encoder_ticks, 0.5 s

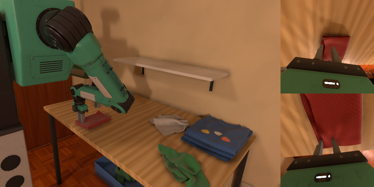R joints 39 -2 -96 90 35 -83 96, 314 167 27, 6 8 -100, 0 -100 -8, 30. L joints 39 45 -70 105 62 -76 55, 456 194 78, -10 -17 -98, 1 -99 17, 28. Torso joints 779. Base. Camera -223 -848 584, 69 65 -32, 69 -72 4
2494,2031,958,3070,2448,1101,3135,30,2492,2565,1247,3244,2757,1182,2670,28,779,0,0,2048

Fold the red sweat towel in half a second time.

2494,2030,958,3066,2450,1102,3133,15,2493,2565,1247,3244,2758,1182,2669,28,778,0,0,2048
